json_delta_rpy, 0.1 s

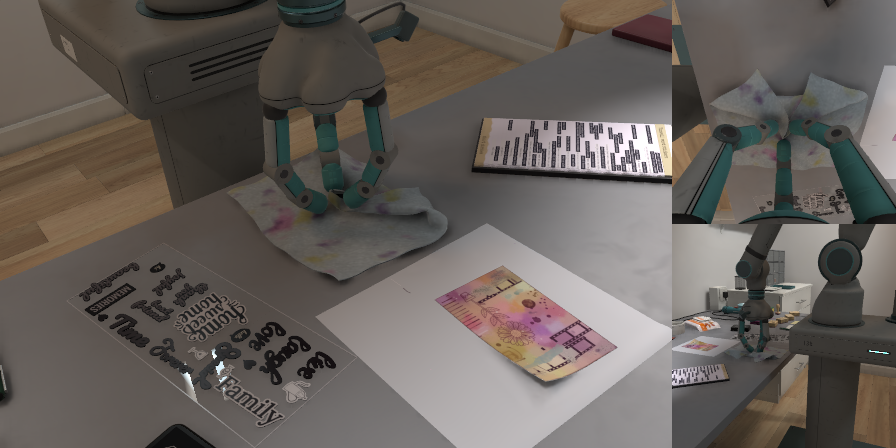R -6 -287 23, 2 0 -100, -49 -87 -1, 20, tips 0 -19 179, 17 9 179, -19 10 179. Camera -327 -810 404, 43 70 -57, 82 -57 -9

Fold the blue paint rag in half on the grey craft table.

{"arm": {"position": {"x": 1.6, "y": -0.4, "z": -0.1}, "grip": 0.06, "thumb": {"thumb_x": 0.0, "thumb_y": 1.5, "thumb_z": 0.0}, "index": {"index_x": -1.3, "index_y": -0.8, "index_z": 0.1}, "middle": {"middle_x": 1.2, "middle_y": -0.6, "middle_z": 0.1}}}
